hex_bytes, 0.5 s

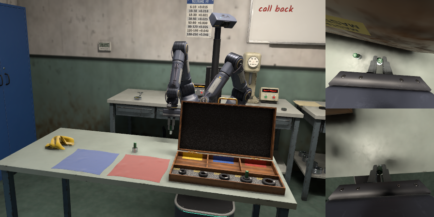R 70 540 1655, -2 99 -15, -98 0 18, 13. L 271 549 1511, -3 84 -54, -100 0 5, 15. Base. Camera 636, 1 24 97, 100 -3 0

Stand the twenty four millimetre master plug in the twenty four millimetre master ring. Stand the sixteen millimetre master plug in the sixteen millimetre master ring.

92F8093B6800800800FFF85C6F845B7F17FC81CFFF800800800
